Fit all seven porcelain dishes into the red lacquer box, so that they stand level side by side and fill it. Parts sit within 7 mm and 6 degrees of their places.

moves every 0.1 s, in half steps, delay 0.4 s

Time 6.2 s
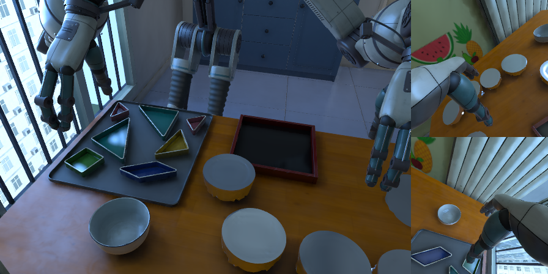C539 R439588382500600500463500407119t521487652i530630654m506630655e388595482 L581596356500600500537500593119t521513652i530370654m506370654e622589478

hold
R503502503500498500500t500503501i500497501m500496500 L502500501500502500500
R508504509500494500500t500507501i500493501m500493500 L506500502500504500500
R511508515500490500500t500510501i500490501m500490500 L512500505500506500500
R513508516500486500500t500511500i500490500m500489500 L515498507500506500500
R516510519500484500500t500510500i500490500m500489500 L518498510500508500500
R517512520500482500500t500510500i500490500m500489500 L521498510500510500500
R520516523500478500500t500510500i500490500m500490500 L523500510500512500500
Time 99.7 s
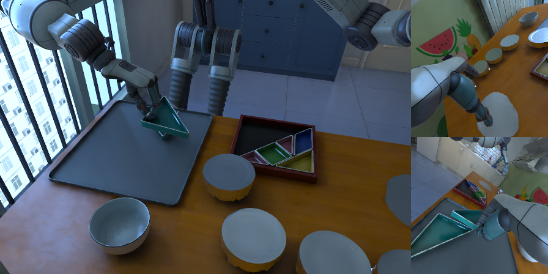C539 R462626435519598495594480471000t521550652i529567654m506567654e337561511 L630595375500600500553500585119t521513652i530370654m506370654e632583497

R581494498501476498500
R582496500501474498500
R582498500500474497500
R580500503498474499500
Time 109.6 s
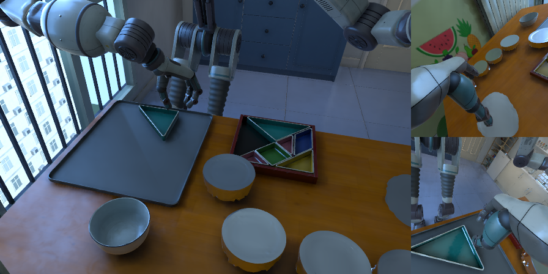C539 R478631456500600500591500541042t521526653i530589654m506589654e354564485 L630595375500600500553500585119t521513652i530370654m506370654e632583497

R497516500
hold
hold
hold
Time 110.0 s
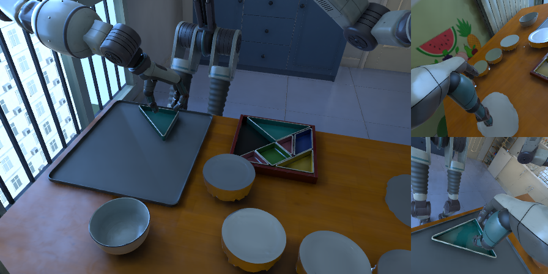C539 R469637457498600499592502540042t521526653i530589654m506589654e349564492 L630595375500600500553500585119t521513652i530370654m506370654e632583497

Rt499493500i500494500m500491501
Rm500483494
Rm500483493
Ri500499500m501484492
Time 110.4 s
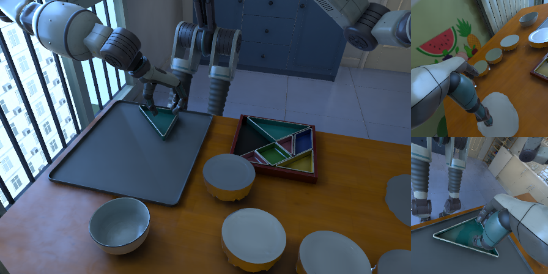C539 R468639457498600499592502540042t521526653i530589654m506589654e349564492 L630595375500600500553500585119t521513652i530370654m506370654e632583497

Rm501485491
Rm501486490
Rm500486490
Rm500488489
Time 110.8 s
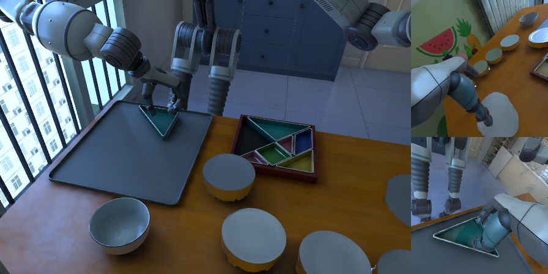C539 R468639457498600499592502540037t520520653i530584654m506572648e349564492 L630595375500600500553500585119t521513652i530370654m506370654e632583497

Rm500488488
Rm501492490
Rm501495491
Rm500498493
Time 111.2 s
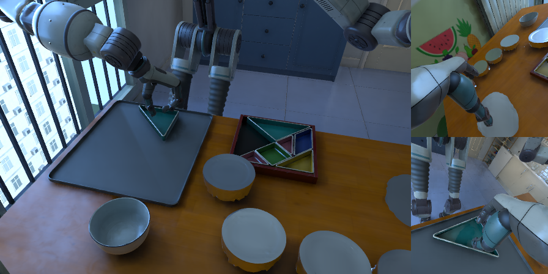C539 R468639457498600499592502540029t520520653i530584654m507554636e349564492 L630595375500600500553500585119t521513652i530370654m506370654e632583497

Rm500499494
R502504501501500498500m500500494
R503510503504500495500m500500496
R505512504502500494500
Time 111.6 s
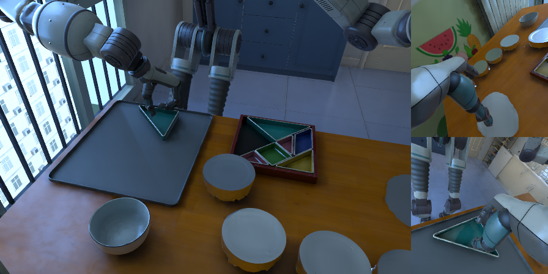C539 R468639457498600499592502540023t520519653i530584654m508543623e349564492 L630595375500600500553500585119t521513652i530370654m506370654e632583497

R503508503501498496500
R503506503
R502506501501500498500
R502510501
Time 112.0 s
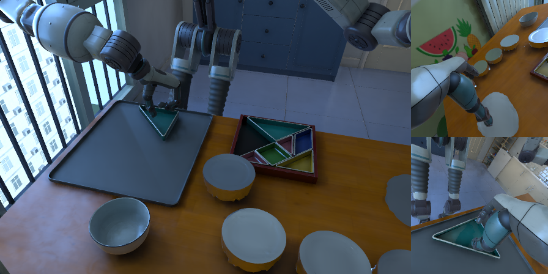C539 R469640458500600501592500540023t520519653i530584654m508543616e349565493 L630595375500600500553500585119t521513652i530370654m506370654e632583497

R502510501
R500512503
R502512501
R500512500
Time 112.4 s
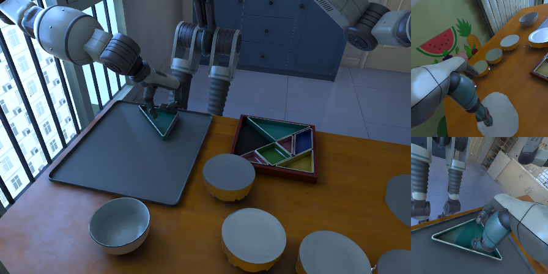C539 R470641458502600501591498541023t520519653i530584654m508543616e349567494 L630595375500600500553500585119t521513652i530370654m506370654e632583497

R500510500
R500508500
R498506499
R498504499
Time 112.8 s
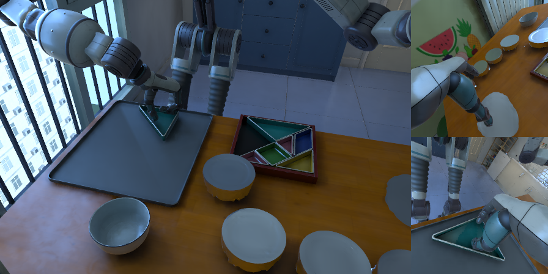C539 R470644459502600501591498541023t520519653i530584654m508543616e350568494 L630595375500600500553500585119t521513652i530370654m506370654e632583497

R500500500t500501501
hold
Rt500501501
Rt500501501
hold
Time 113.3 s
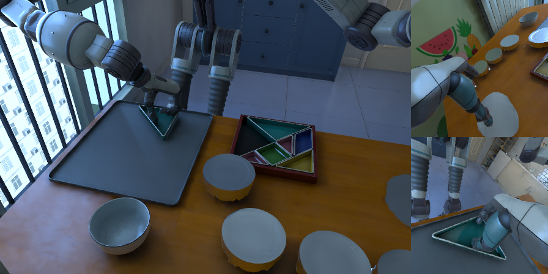C539 R470645458502600501591498541023t520520653i530584654m508543616e350569494 L630595375500600500553500585119t521513652i530370654m506370654e632583497

hold
Rt499494500i500506500
Rt498482498
Rt497478497i500507500
Rt498482498i501510501
Rt497481498i501517501
Rt496482499i502518502
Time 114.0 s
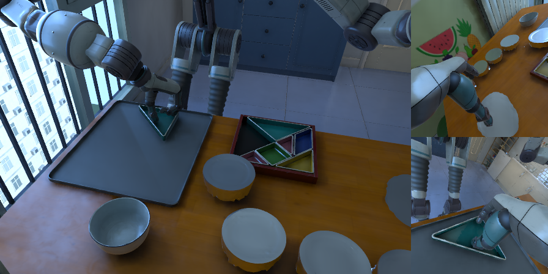C539 R470645458501600501591498541023t520520654i530584654m508543616e350569494 L630595375500600500553500585119t521513652i530370654m506370654e632583497

hold
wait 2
R497500500
R499496502
R500492500
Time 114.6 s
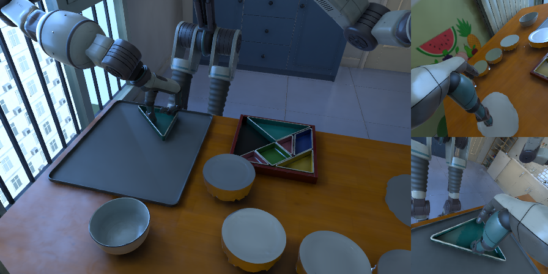C539 R470645458502600501591498541031t519512654i530583653m508543616e350569494 L630595375500600500553500585119t521513652i530370654m506370654e632583497

R500490500
R500488500
R501488498
hold
R500496500
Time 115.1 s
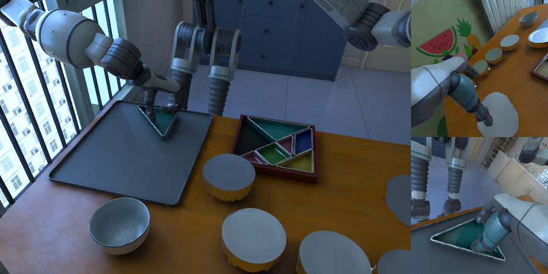C539 R470644459502600501591498541033t518511654i530585653m508543616e350568494 L630595375500600500553500585119t521513652i530370654m506370654e632583497

hold
hold
hold
R500502500
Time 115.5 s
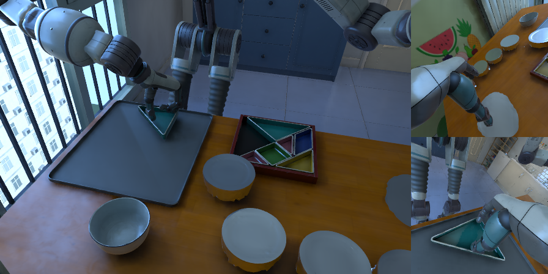C539 R470642458502600501591498541033t518510654i530586654m508543616e350568494 L630595375500600500553500585119t521513652i530370654m506370654e632583497

hold
R500504500
R500506500
R499506502
R499504502
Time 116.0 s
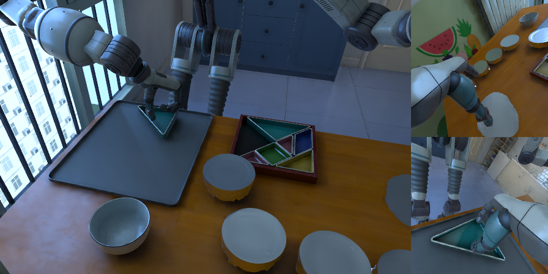C539 R470642458502600501591498541033t518510654i530586654m508543616e349567494 L630595375500600500553500585119t521513652i530370654m506370654e632583497

hold
R500504500
hold
hold
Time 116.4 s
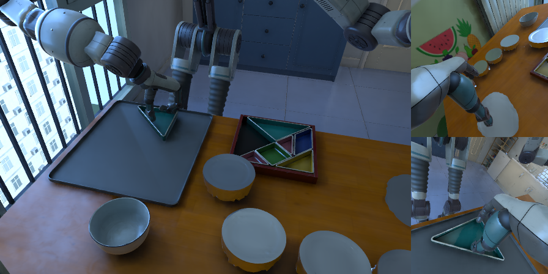C539 R470643458502600501591498541034t518510654i530586654m508543616e350568494 L630595375500600500553500585119t521513652i530370654m506370654e632583497

Rt504497499i499500501m498534538
Rt504501499i499497501m498533538
R498500499t504504500i500493501
R498492499t501508500i500491500
R494486498t500510500i500495500
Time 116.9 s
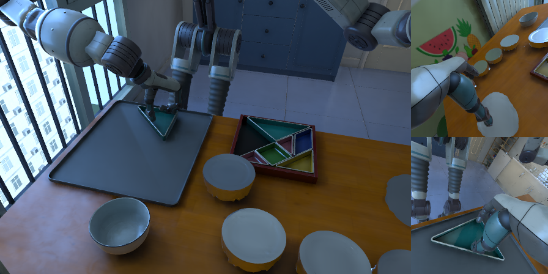C539 R470643459501600501591499541034t518510654i530586654m508544618e350568494 L630595375500600500553500585119t521513652i530370654m506370654e632583497

R487482494501498498500t500511500i500496500m500502501
R478482489501494496500t500511500
R473486485501490496500t500511500
R469492484503490497500t500511500
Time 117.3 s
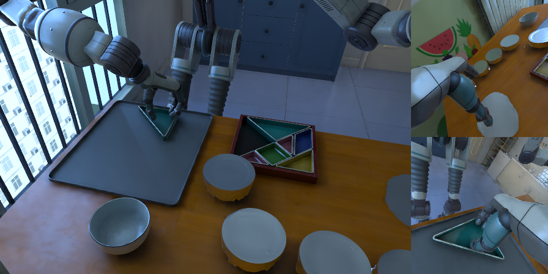C539 R469642458502600501591498541040t521516653i530578655m506575653e349568494 L630595375500600500553500585119t521513652i530370654m506370654e632583497

R467496483504488495500t500511500
R467500483504488495500t501506499i500496499m500498500
R470500482502490494500t502517495i499488496m500494498
R475504486503492497500t500502500i500501500m500500501
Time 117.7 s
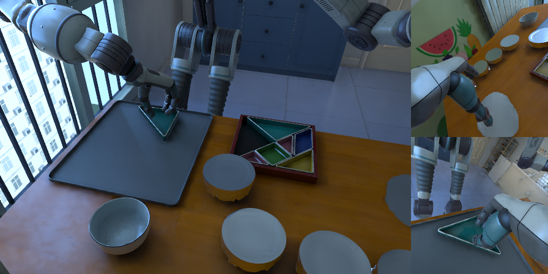C539 R465639456504600502589495545026t521529653i530576655m506576654e347565495 L630595375500600500553500585119t521513652i530370654m506370654e632583497

R482508493501494498500t499500500i500502500m500501500
R490508497501496498500t500506498i500498499m500499499e498494496
R496504499t499498501i500503501m500502500
Rt500502500i500501500m501500500
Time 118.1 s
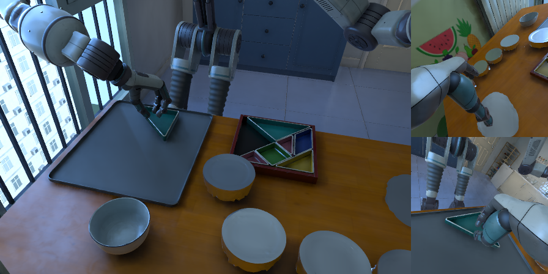C539 R458639452508600504585491552006t523544651i529568652m506572653e346564496 L630595375500600500553500585119t521513652i530370654m506370654e632583497

Rt501506499i500497499m500498500
Rt500497501i500503501m500501501
R501502498
R504506498
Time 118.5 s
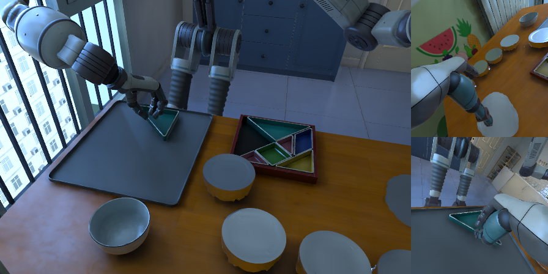C539 R456640452509599506584490554009t522544652i530572653m506574653e346563496 L630595375500600500553500585119t521513652i530370654m506370654e632583497

R506510500499500502500
R504512498
R501510498
R500510500
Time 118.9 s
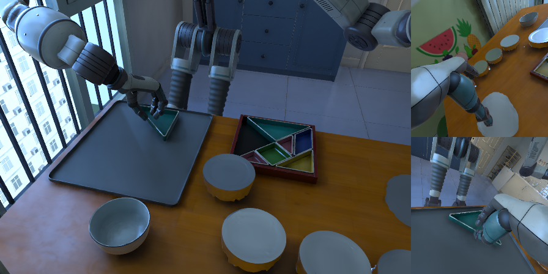C539 R457640452509599506584490554013t522542653i530575654m506575654e346564496 L630595375500600500553500585119t521513652i530370654m506370654e632583497

R500510500
R500512500
R500512500
R500510500
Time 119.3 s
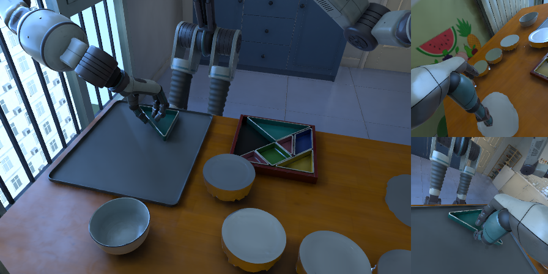C539 R457642451508600505584491554015t521540653i530576655m506575655e347565495 L630595375500600500553500585119t521513652i530370654m506370654e632583497

R500506500
hold
hold
hold
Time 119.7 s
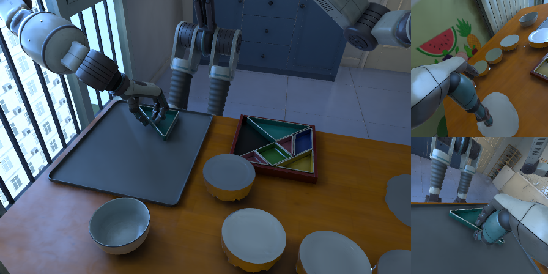C539 R457645451508600505584490554015t521540653i530576655m506575655e347566496 L630595375500600500553500585119t521513652i530370654m506370654e632583497

Rt500503500i500496500m500496500
Rt500504500i500495500m500495500
Ri500495500m500495500
Rt500504500i500494500m500495500
Ri500495500m500495500
Rt500503501i500494500m500495500
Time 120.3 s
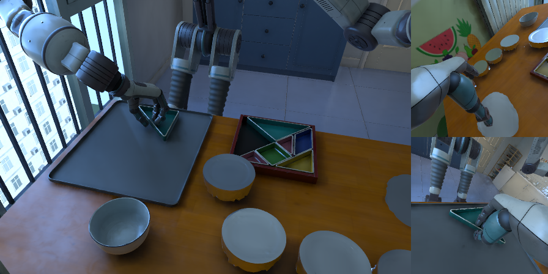C539 R457645451508600505584491554013t521541653i530575655m506575655e348566496 L630595375500600500553500585119t521513652i530370654m506370654e632583497

Rt500503501i500498500m500499500
Rt500506498i500495498m500498499
Rt502519492i499487494m500494496
Rt504530486i499479490m501489494
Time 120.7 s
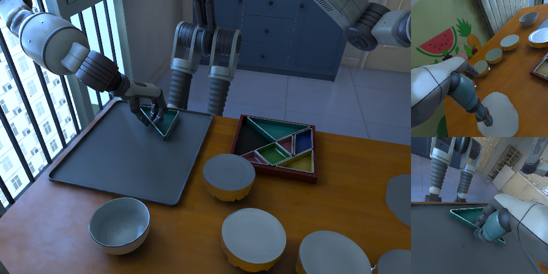C539 R457645451508600505584491554002t522546653i530568655m506568655e348566496 L630595375500600500553500585119t521513652i530370654m506370654e632583497

Rt504532485i499478490m501489494
Ri500478490m501488495
hold
hold
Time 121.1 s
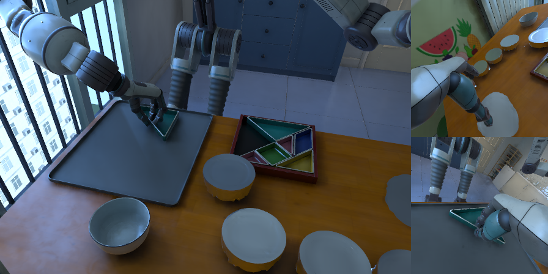C539 R457645451508600505584491554000t521547653i530566655m506566655e348566496 L630595375500600500553500585119t521513652i530370654m506370654e632583497

Rt504532485m501489494
hold
hold
R500490500
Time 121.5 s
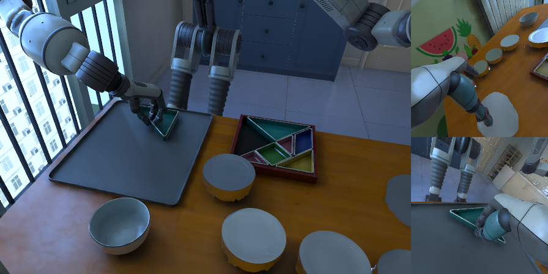C539 R457645451508600505584491554000t521548652i529565654m506565654e348566496 L630595375500600500553500585119t521513652i530370654m506370654e632583497

R499480502
R501470498
R504464498500502500500
R510458498500506500500
R514456496501510498500
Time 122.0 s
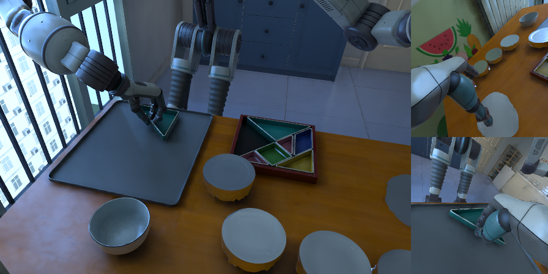C539 R457644451508600505584491554000t521548652i528565654m507565654e347566496 L630595375500600500553500585119t521513652i530370654m506370654e632583497

R526456494501514498500e498484490
R536460489500518500500
R547466488500520500500
R554472486501520498500
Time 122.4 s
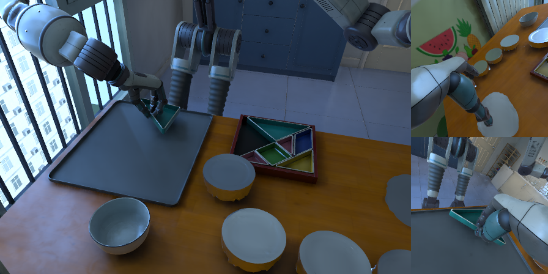C539 R459637451508600505585491552000t521549652i528565655m507565654e346564495 L630595375500600500553500585119t521513652i530370654m506370654e632583497

R564476484500520497500
R567482481498522499500e526506470
R569488481498522499500
R571490479498524499500
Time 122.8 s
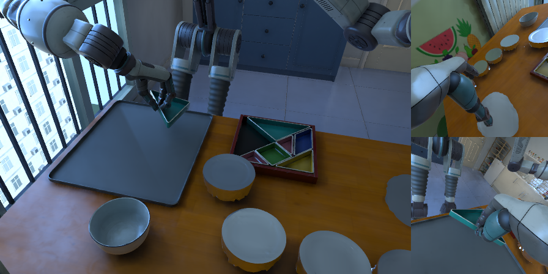C539 R467629449508600504591491540000t521549652i528565655m507565654e347561493 L630595375500600500553500585119t521513652i530370654m506370654e632583497

R574494482498524499500
R574494482498524499500e538514464
R574498482498524499500
R574498479498524499500
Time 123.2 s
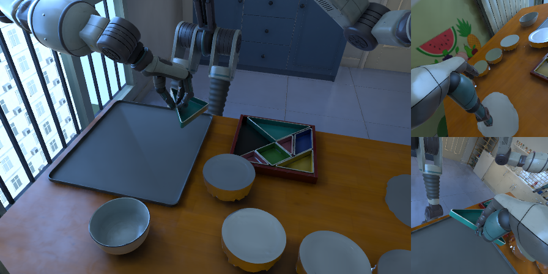C539 R481625445509600503596491525000t521549652i528565655m507565654e352563486 L630595375500600500553500585119t521513652i530370654m506370654e632583497

R572500480498522499500
R570502483498522499500
R568508485498522499500
R566510485498522499500
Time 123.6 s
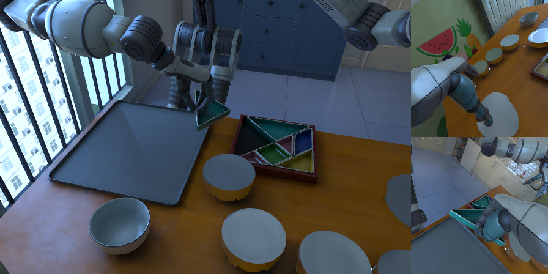C539 R497625441509600501599491508000t521549652i528566655m507565654e361566478 L630595375500600500553500585119t521513652i530370654m506370654e632583497

R561510484498520499500
R557510483497518500500e547530488
R551512483497516500500
R546516487498514499500
